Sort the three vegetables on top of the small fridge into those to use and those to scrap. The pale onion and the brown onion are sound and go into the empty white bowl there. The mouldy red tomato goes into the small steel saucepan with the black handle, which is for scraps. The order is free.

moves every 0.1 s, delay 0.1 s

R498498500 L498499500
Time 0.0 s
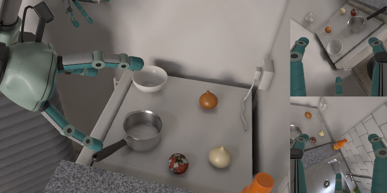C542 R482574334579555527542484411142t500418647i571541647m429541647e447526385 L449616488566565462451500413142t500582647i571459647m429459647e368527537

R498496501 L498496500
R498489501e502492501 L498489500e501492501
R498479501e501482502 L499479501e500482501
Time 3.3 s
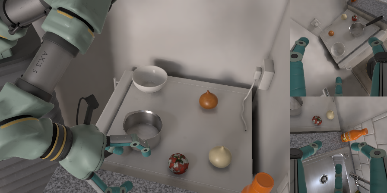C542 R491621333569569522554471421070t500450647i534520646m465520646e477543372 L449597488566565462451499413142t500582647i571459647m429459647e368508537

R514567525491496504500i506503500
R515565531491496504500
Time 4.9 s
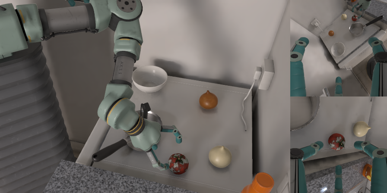C542 R513674381556583509569460439081t500451647i542524646m458524647e482588435 L449597488566565462451499413142t500582647i571459647m429459647e368508536

R499499500
hold
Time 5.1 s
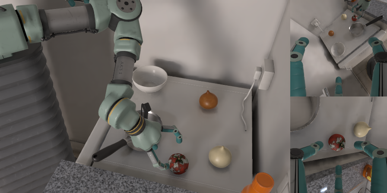C542 R513674381555583509569460439081t500451647i542524646m458524647e482588435 L449597488566565462451499413142t500582647i571459647m429459647e368508536

R499500500
R504509500
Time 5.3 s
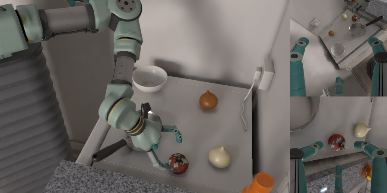C542 R513674381555583509569460439081t500451647i542524646m458524647e481588435 L449597488566565462451499413142t500582647i571459647m429459647e368508536

R510521499
R517533500
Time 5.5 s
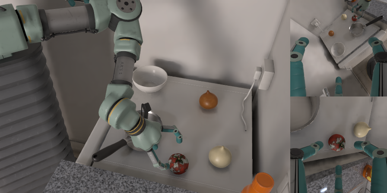C542 R514675381556583509569460439081t500451647i542524646m458524647e481589435 L449597488566565462451499413142t500582647i571459647m429459647e368508536

R520539501
R519535502e498528495
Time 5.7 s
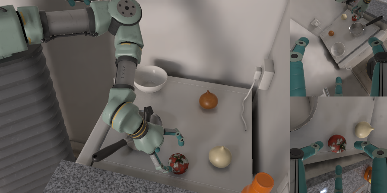C542 R516679381555583509569460439081t500451647i542524646m458524647e481593434 L449597488566565462451499413142t500582647i571459647m429459647e368508536

R515528502e498520497
R509516501e499512497
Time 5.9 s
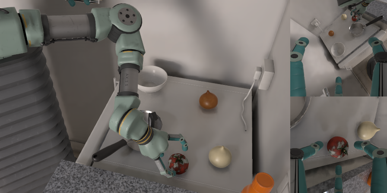C542 R519686381555583509569461439081t500451647i542524646m458524647e481598434 L449597488566565462451499413142t500582647i571459647m429459647e368508536

R504508501e499507499
Re500501500
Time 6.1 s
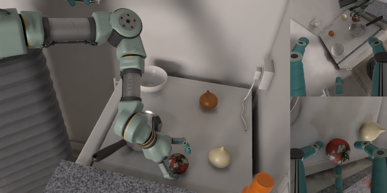C542 R522689381555583509569460439081t500451647i542524646m458524647e481600433 L449597488566565462451499413142t500582647i571459647m429459647e368508536

hold
hold
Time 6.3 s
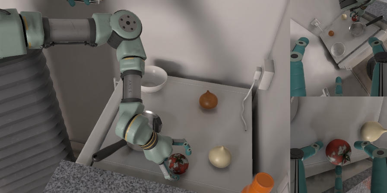C542 R522690381555583509569460439081t500451647i542524646m458524647e481601433 L449597488566565462451499413142t500582647i571459647m429459647e368508536

hold
hold
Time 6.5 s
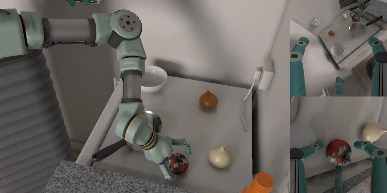C542 R522690382556583509569460439081t500451647i542524646m458524647e481601433 L449597488566565462451499413142t500582647i571459647m429459647e368508536

hold
R498497500
R498496499
hold
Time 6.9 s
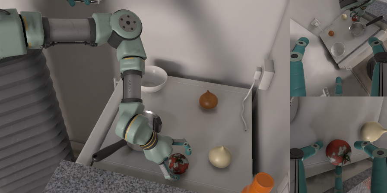C542 R522690382555583509569460439081t500451647i542524646m458524647e481600433 L449597488566565462451499413142t500582647i571459647m429459647e368508536

hold
hold
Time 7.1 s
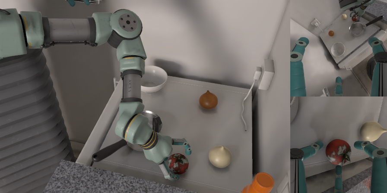C542 R522690381555583509569460439081t500451647i542524646m458524647e481600433 L449597488566565462451499413142t500582647i571459647m429459647e368508536

Rt500503500i498499501m502499500
Rt500505500i496497501m504497500
Ri496498500
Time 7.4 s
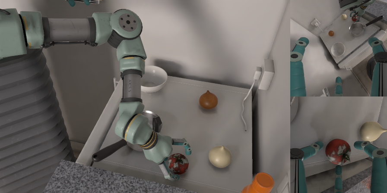C542 R522690381555583509569460439079t500453647i542524647m459524647e481600433 L449597488566565462451499413142t500582647i571459647m429459647e368508536

Rt500505500i496498500m504497500
Rt500505500i495497500m505498500
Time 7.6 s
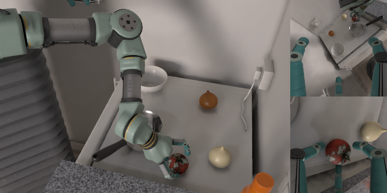C542 R522690381556583509569460439073t500456647i539522647m462522647e481600432 L449597488566565462451499413142t500582647i571459647m429459647e368508536

Rt500505500m505498500
Rt500506500i495497500m505497500
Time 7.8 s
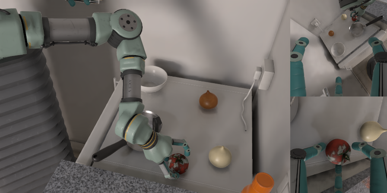C542 R522690381556583509569460439067t500459647i536521647m464521647e481600432 L449597488566565462451499413142t500582647i571459647m429459647e368508536

Rt500506500i495497500m505497500
Rt500506500i495497500m505497500
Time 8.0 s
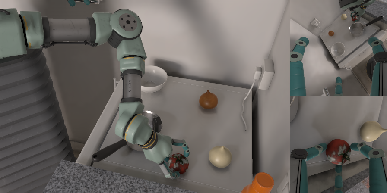C542 R522690381555583509569460439061t500462647i534520647m466519647e481600432 L449597488566565462451499413142t500582647i571459647m429459647e368508536

Rt500506499i495497499m505497499
Rt500507499i495497499m506496499
Rt500502499i495497499
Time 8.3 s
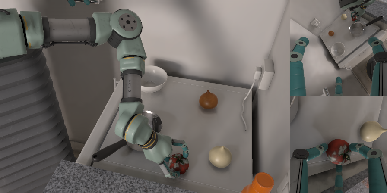C542 R522690381555583509569460439058t500463647i531518647m468520648e481600432 L449597488566565462451499413142t500582647i571459647m429459647e368508536

Rm502498499
hold
Rt500501500i495497500
Rm501499499
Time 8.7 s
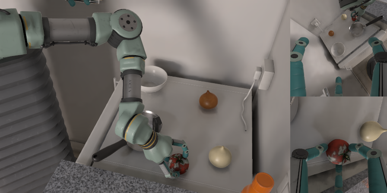C542 R522690381556583509569460439058t500463647i531517647m467520647e481600432 L449597488566565462451499413142t500582647i571459647m429459647e368508536

Rt500502499i498499499m502498499
R498499500t500506498i493497497m507496498
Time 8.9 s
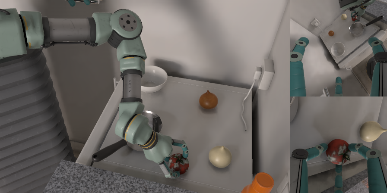C542 R522690381556583509569460439058t500462647i530517648m467520647e481600432 L449597488566565462451499413142t500582647i571459647m429459647e368508536

Rt500510497i489494496m511493497
Rt500511497i487493496m514492496
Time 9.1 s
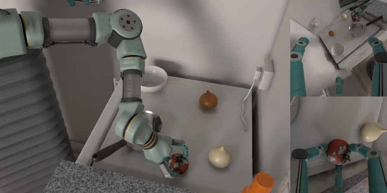C542 R522690381556583509569460439057t500463647i530517647m467519647e481600432 L449597488566565462451499413142t500582647i571459647m429459647e368508536

R499498500
R499490500
R498480500
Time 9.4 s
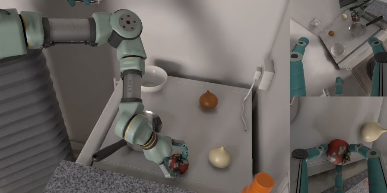C542 R522690381556583509569460439055t500464646i529517646m468519647e481600433 L449597488566565462451499413142t500582647i571459647m429459647e368508536

R497465502501501501500
R494453505502501503500
